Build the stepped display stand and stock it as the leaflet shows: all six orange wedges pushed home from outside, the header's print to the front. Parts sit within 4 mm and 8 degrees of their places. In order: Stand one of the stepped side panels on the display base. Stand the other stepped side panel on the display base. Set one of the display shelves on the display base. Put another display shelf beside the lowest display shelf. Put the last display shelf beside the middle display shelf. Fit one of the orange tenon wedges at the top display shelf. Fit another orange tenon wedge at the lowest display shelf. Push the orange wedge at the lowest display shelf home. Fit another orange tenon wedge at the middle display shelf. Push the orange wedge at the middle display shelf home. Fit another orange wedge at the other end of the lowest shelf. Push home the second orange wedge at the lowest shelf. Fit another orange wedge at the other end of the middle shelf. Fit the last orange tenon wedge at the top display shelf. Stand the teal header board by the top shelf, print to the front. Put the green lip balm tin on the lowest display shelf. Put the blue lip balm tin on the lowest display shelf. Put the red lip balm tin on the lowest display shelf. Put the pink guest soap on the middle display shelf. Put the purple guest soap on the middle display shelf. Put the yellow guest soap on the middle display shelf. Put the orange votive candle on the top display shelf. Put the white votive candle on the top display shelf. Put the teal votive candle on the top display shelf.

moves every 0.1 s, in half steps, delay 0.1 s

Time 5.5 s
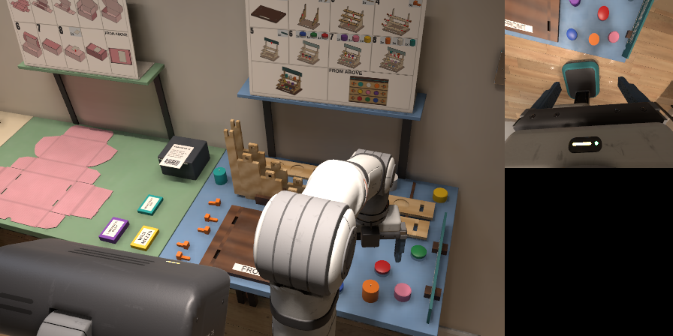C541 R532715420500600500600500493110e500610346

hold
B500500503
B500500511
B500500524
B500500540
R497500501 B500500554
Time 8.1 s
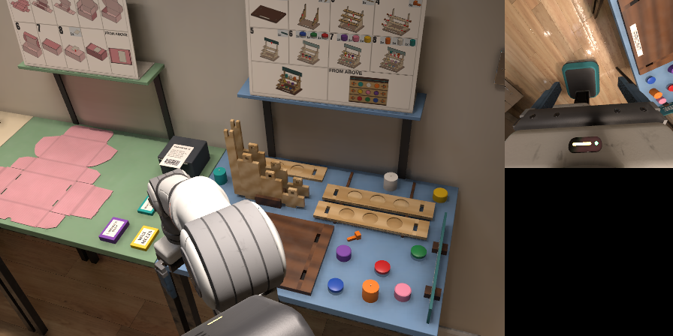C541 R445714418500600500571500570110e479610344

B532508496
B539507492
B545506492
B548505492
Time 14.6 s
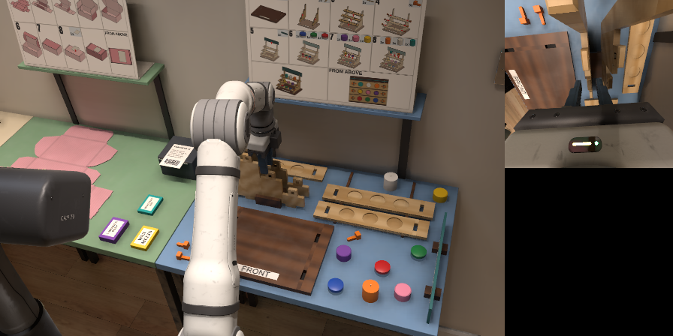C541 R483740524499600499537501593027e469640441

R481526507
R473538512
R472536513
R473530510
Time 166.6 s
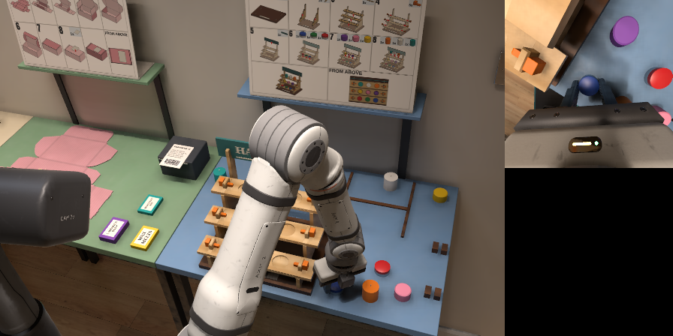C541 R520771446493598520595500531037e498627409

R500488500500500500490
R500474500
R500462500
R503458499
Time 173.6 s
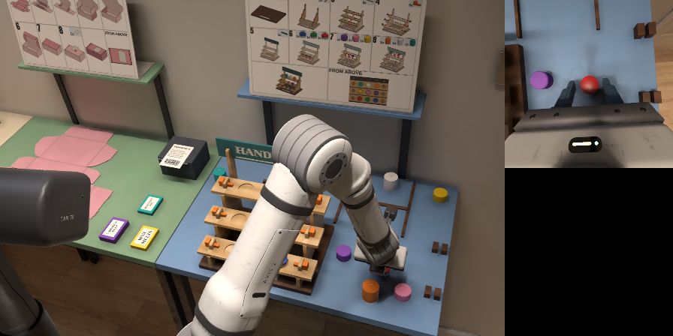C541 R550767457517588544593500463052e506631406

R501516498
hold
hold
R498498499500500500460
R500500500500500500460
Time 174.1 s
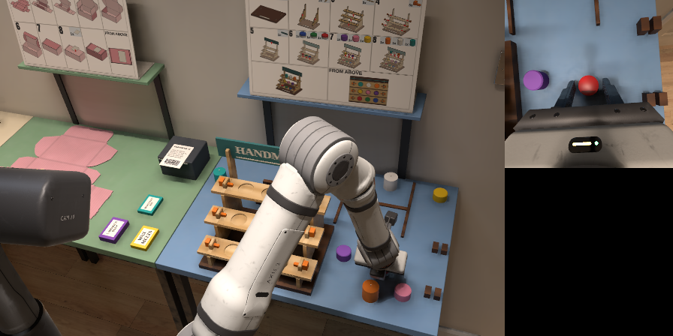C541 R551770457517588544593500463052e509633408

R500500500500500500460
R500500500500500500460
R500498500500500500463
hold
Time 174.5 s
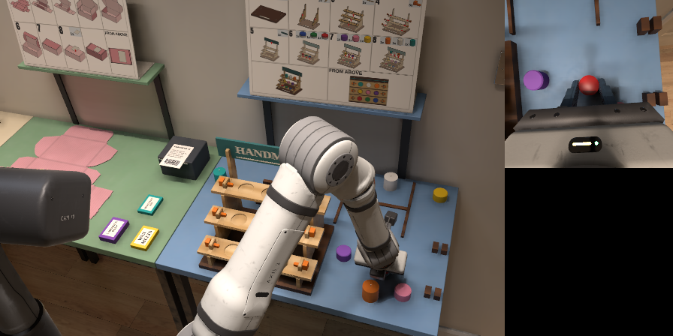C541 R550770456517588544593500463037e509633408

R500498500
R500492500
R500486500
R500482500
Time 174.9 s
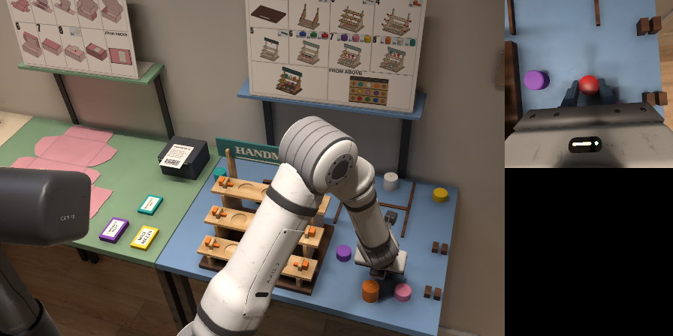C541 R550769457517588544593500463037e508633408

R498486499
R498492499
R500496500
hold
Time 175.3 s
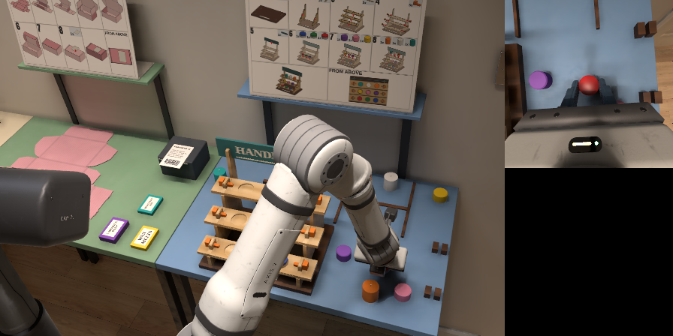C541 R550767456518588544593500463037e507631407

hold
hold
R487486494494498504500
R476474489489498506500
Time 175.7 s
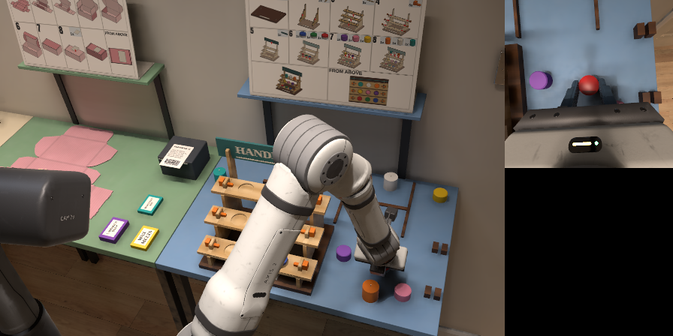C541 R550766457517588544593500463037e507631406

R462462482484500506500
R446460478484502506500
R434456476484506506500
R423458476486510507500
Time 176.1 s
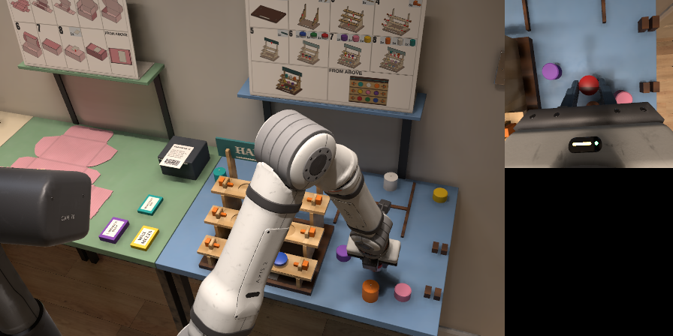C541 R543760454514592536593500463037e498625403

R419460476485514509500
R409464478485518509500
R396466481482520510500
R390470491485522509500
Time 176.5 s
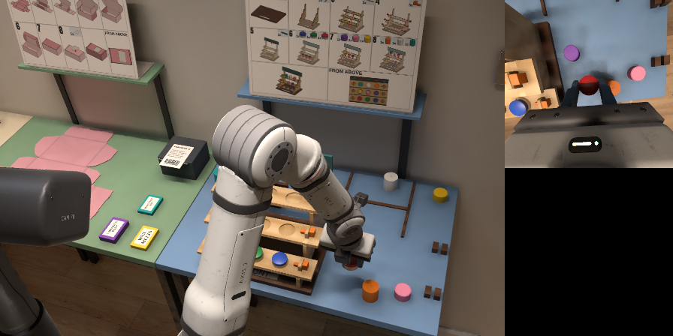C541 R527752449512596525589501455037e484617398

R388474499488524508500
R388480510493526506500
R386484518498524504500
R389488526502522501500
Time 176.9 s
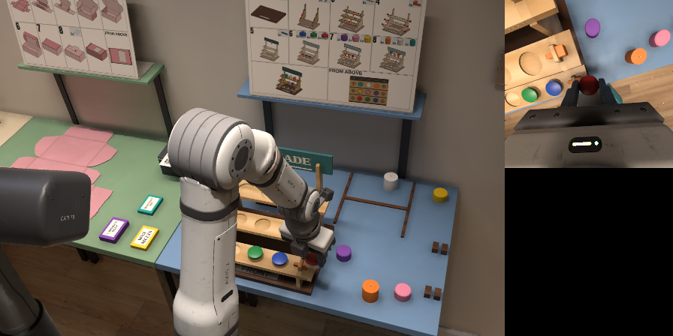C541 R505746448512598515581500441037e470613392

R391492531505522498500
R392498538506522496500
R395502546510520493500
R401512552510520492500
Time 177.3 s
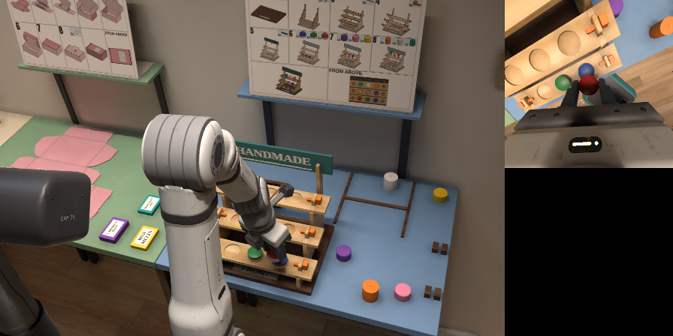C541 R483744454516597516571500429037e461612391

R407520554512522488500
R418532553514524484500
R434540549515528481500
R456536537515526481500
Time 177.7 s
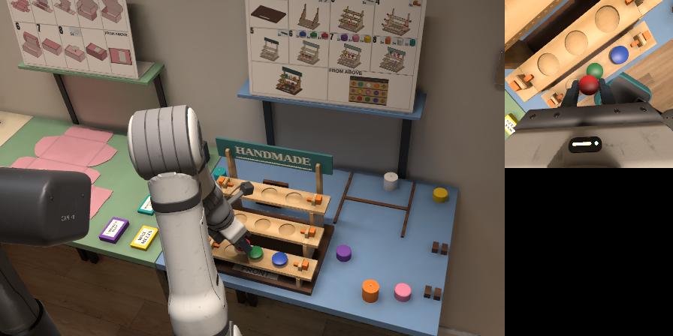C541 R465748464528594520560499420037e453615402

R481524522512520484500
R497510507507512490500
hold
R500502500
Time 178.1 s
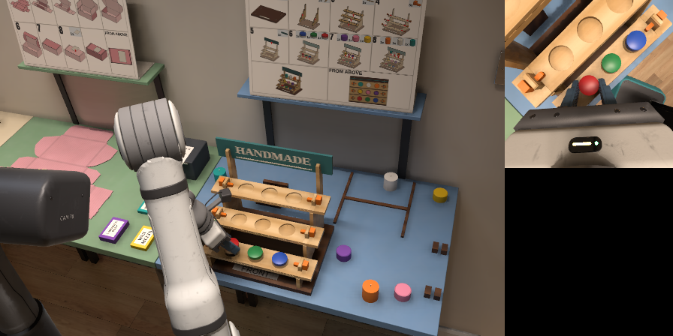C541 R459753469541588522548500412037e446620413

hold
hold
hold
hold
R500504500
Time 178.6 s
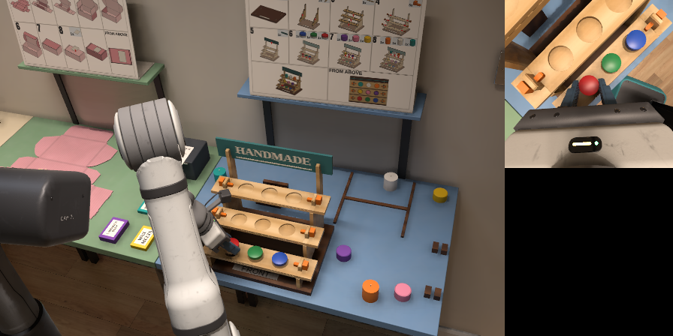C541 R459753469542588522547500412037e446620413

R497510501
R497514501
R497514501502500501514
R500508500502500501510
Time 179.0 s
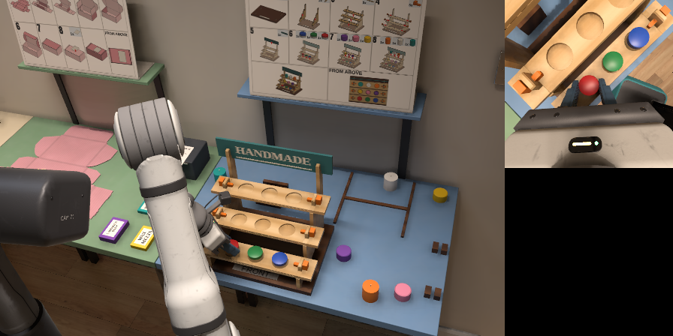C541 R459755470542588522547500412037e445621415

hold
hold
R500500500
hold
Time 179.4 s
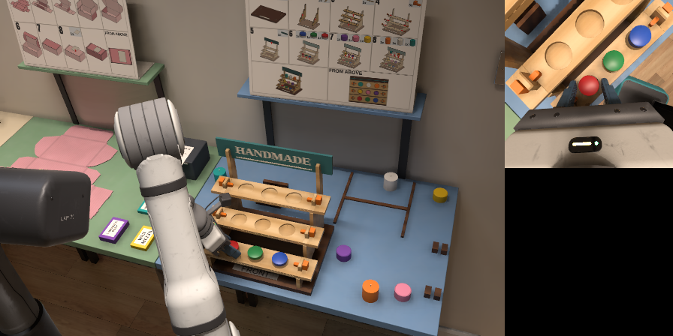C541 R459756469541588523547501412047e445621415

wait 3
R500482500
R502466496497498501500
R512460488494492508500
R530466478490486517500
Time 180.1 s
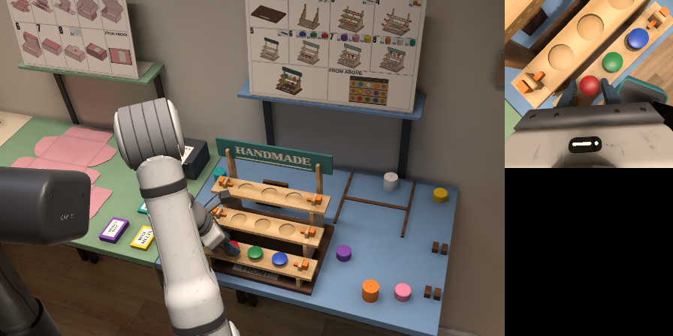C541 R459753469541588523547500412047e446620412

R558470465487484523500
R579472453486482522500
R591480450487480518500
R597488452488480516505
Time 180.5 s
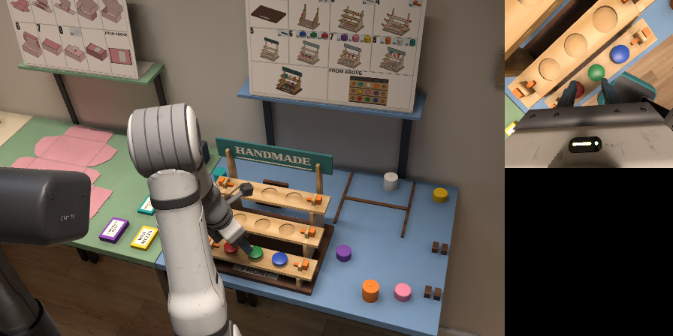C541 R469747463527595519556501417047e455614400

R601496456488478512500
R604502460488476512500
R607506463489474510500
R608508466490474508500
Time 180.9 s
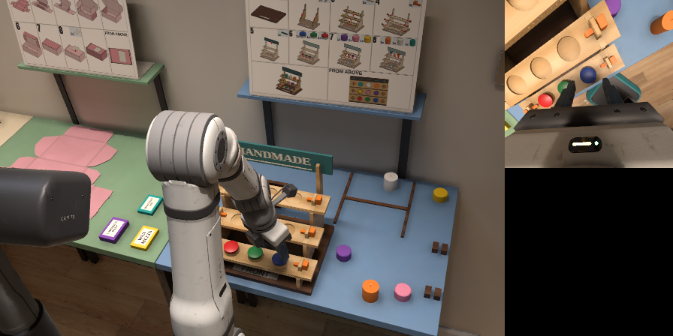C541 R489746454514598514568501427052e464613394

R609508469489474506500
R608508471489474506500
R610510471489474506500
R610512471491476505500
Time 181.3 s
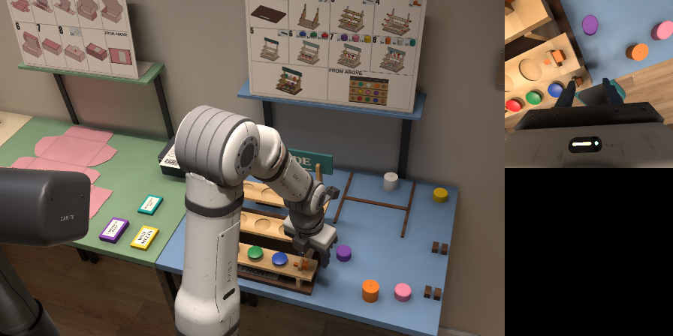C541 R511747448506599510579501439052e475615396

R609516473492478503500
R607520474492478503500
R608526475493480501500
R606534476493484501500
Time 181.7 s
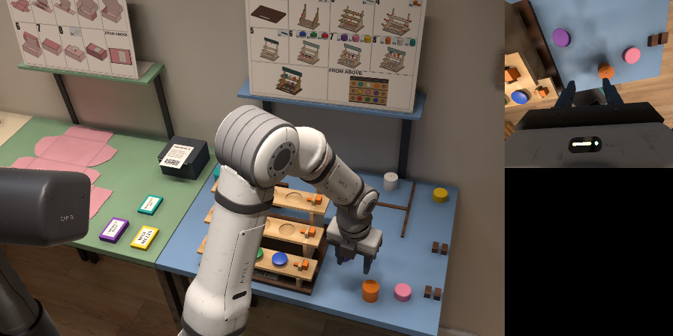C541 R533750442501600505588502452052e488619399

R598542479494488499500
R585548482496490500500
R563546487
R541538492498494499500
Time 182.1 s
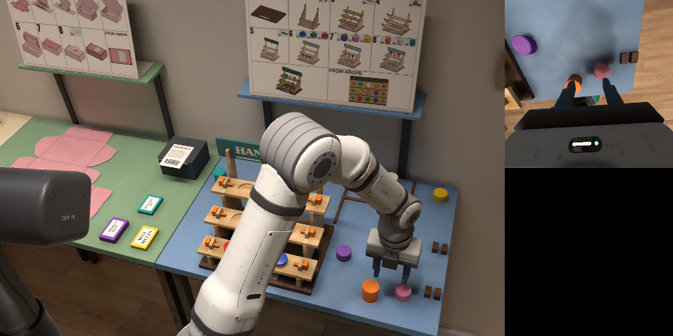C541 R553758438500600502592501461052e503628403

R519524498
hold
hold
hold
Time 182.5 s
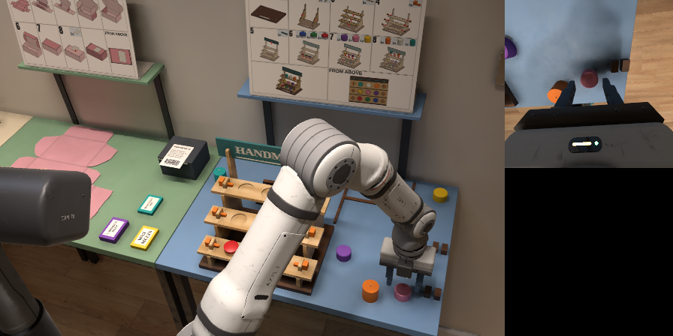C541 R558763437500600501593501463052e509632405

hold
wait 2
R500510500
R500522500
R501532498
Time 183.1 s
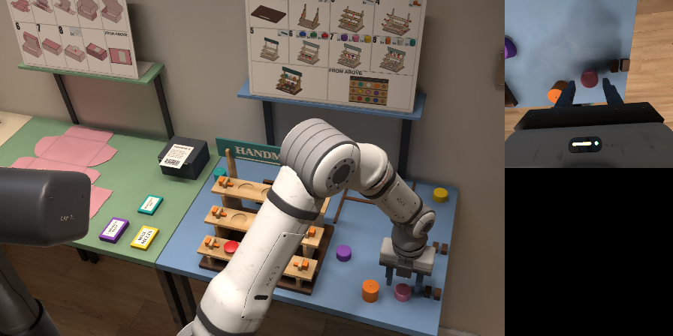C541 R558763437500600501593500463052e509632405

R501532498
R501526498
R500518500
R500510500
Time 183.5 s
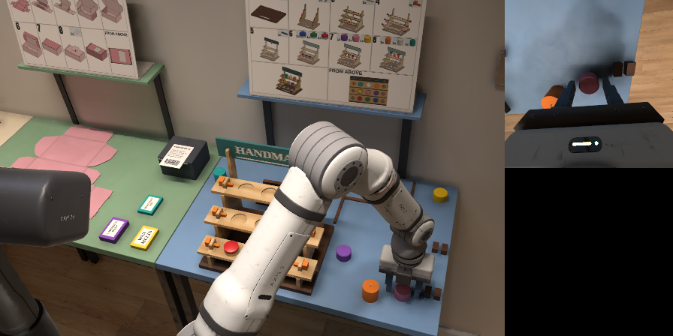C541 R558770437500600501593501463052e513635407

hold
hold
R500498500500500500460
R500498500500500500460
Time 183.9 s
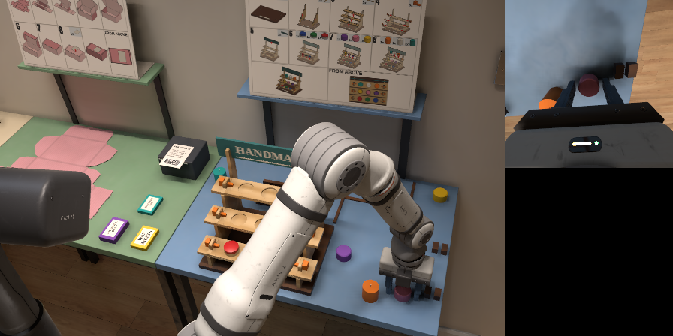C541 R558771437500600501593500463052e513636407

R500500500500500500460
R500500500500500500460
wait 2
R500498500
R500488500
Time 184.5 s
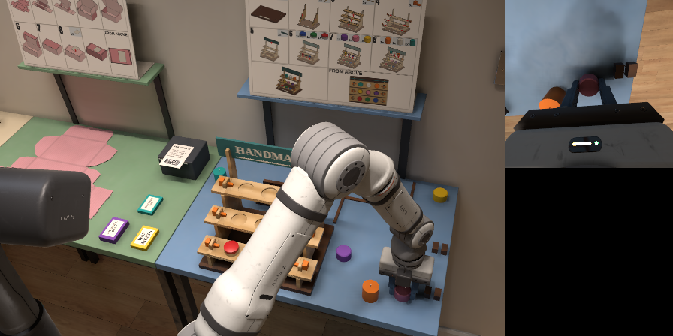C541 R558771437500600501593500463037e513636407

R500474500
R500462500
R500458500
R500466500
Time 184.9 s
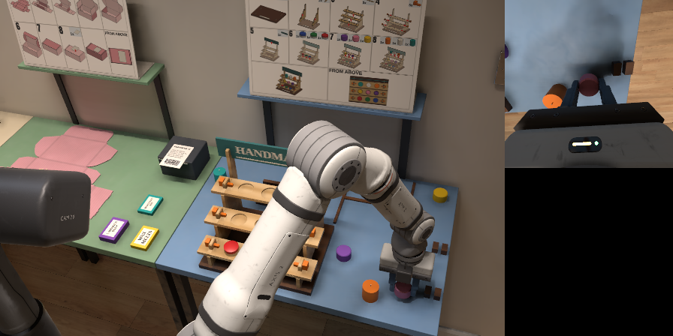C541 R558766437500600501593500463037e511634406

R500476500
hold
R500496500
hold
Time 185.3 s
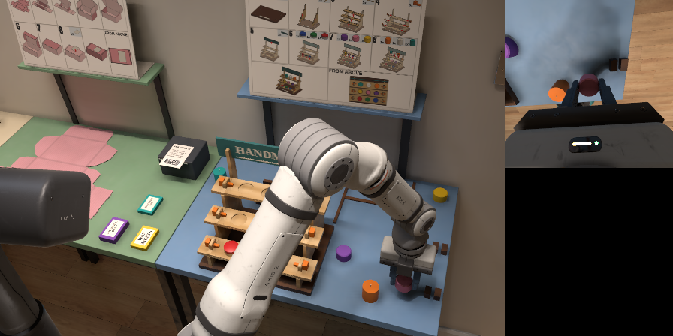C541 R558761437500600501593500463037e508631404

hold
R486484507
R471466515
R451450526
R435444532
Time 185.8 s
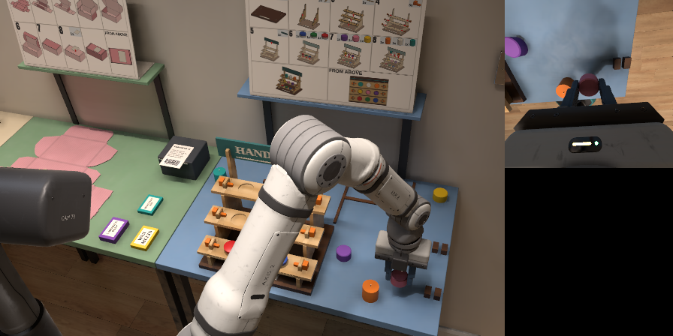C541 R554757439500600501593500463037e505629404

R423442539
R416442543
R413448546
R412452548
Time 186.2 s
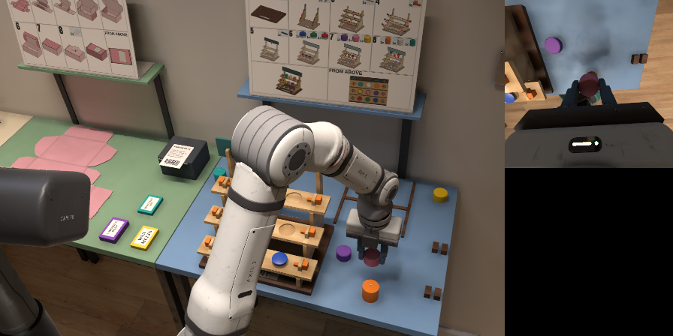C541 R539746447500600501593500463037e492622402

R409458549
R409462550
R407468550
R404474551
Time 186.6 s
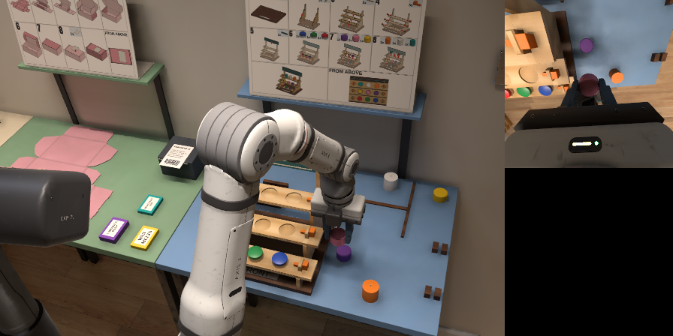C541 R521737456501600501593500463037e480617400

R401488552
R401502552
R401514552
R402518550
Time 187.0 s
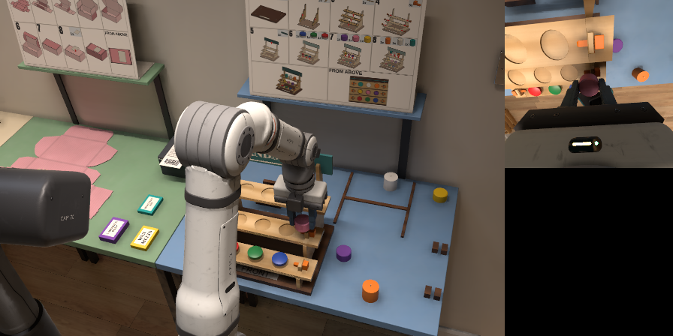C541 R501735466501600501593500463037e472616402

R408520548
R418520544
R438520535
R456520524
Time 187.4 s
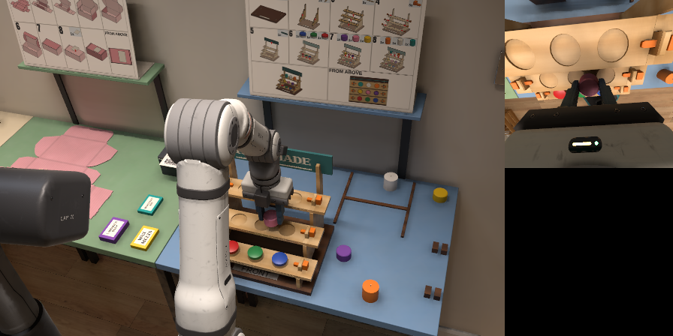C541 R483739475500600501593500463037e467618408

R479512512
R492506503
R500500500
hold
hold
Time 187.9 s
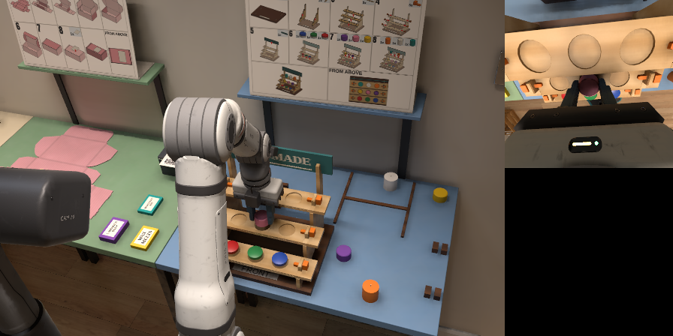C541 R479742478500600501593501463037e465619411

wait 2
R500506500
R500512500
R500516500
R500514500500500500514
R498510499500502500510
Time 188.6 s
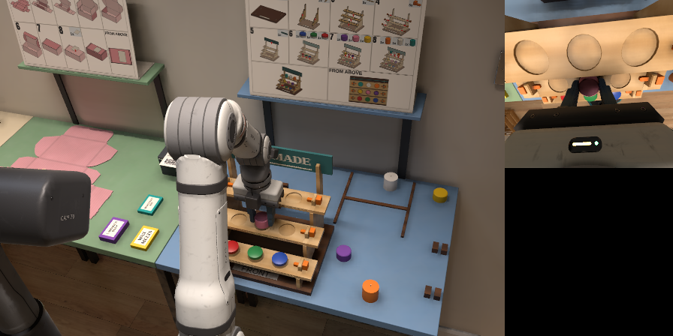C541 R479744478500600501593500463037e465620413

hold
hold
hold
hold
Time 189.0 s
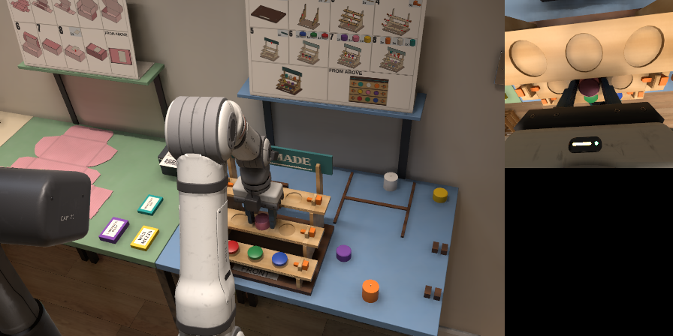C541 R479745478500600501593500462047e466620413

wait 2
R500480500
R503462499500498500500
R511454494503494499500
R527458488506490496500
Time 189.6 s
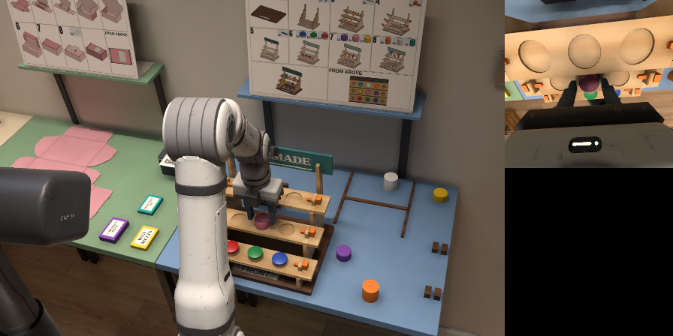C541 R479740478500600501593501463047e465619411

R554464474509486495500
R577468463511482496505
R594476458515478496500
R600488460518474495500
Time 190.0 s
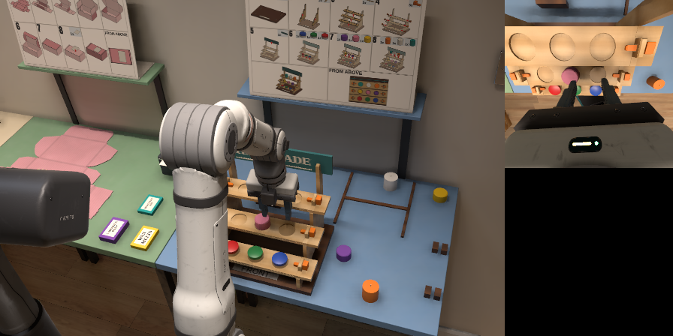C541 R491733472502600508596500473047e466615402

R604504464520470496500
R607518472520468496500
R609532484521468497500
R601546491521468498500
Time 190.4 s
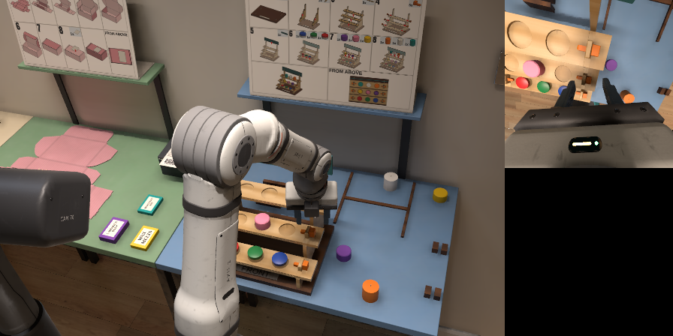C541 R512734466501598522600501494052e472614395

R584562504522468499500
R562576513522468501500
R535588520522468501500
R512590526521470503500
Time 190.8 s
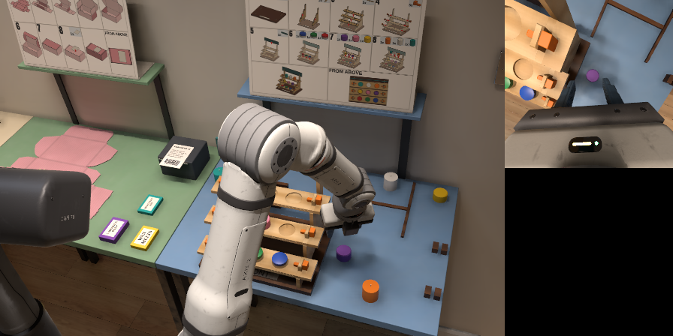C541 R528747467493593536599501516052e487620402

R499574522519476502500
R493552515514484502500
R496526505
R497510501503496499500
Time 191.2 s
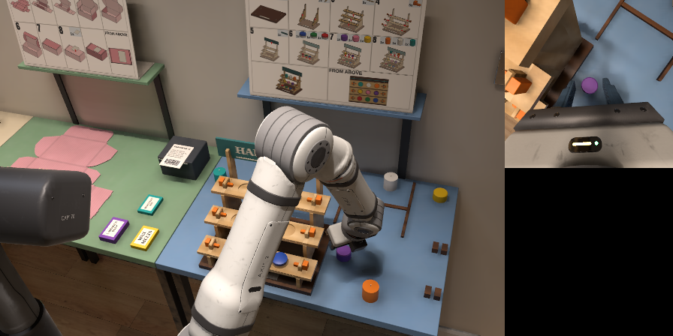C541 R528761471486588545595500530052e500629411

hold
hold
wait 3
R500510500
R500522500
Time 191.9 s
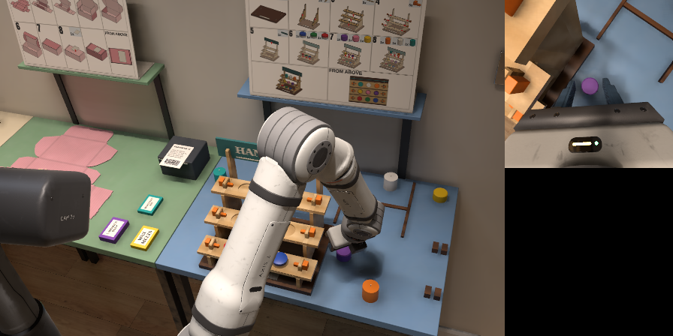C541 R528762471486588545595500531052e501630411

R502532501499500502500
R503532499
R501528498
R501518498
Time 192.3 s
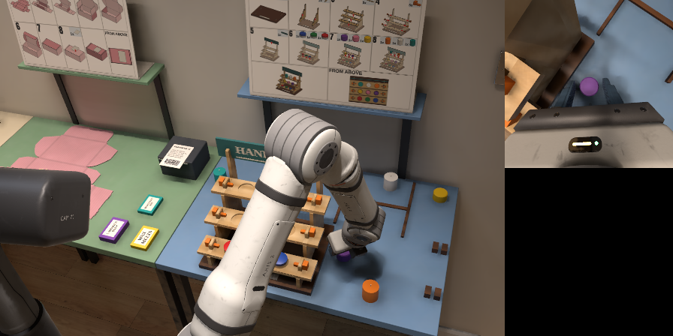C541 R528767471485588545595501531052e504633414

R500510500
hold
hold
R500498500500500500460
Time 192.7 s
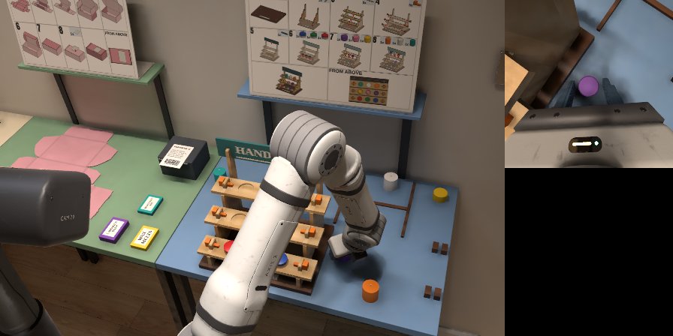C541 R528770471485588545595501531052e505635415

R500498500500500500460
R500500500500500500460
R500500500500500500460
R500500500500500500460
hold
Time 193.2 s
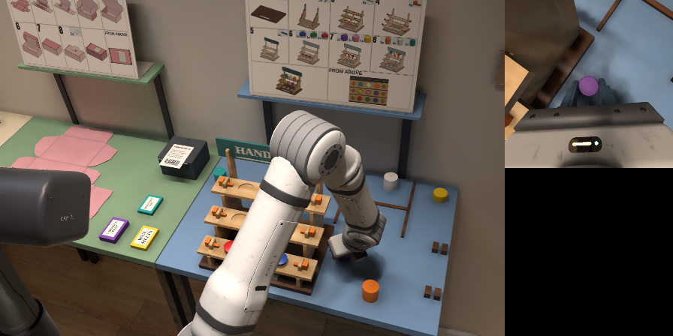C541 R528770471485588545595501531037e505635415

R500498500
R500486500
R500474500
R499462497
R499460497
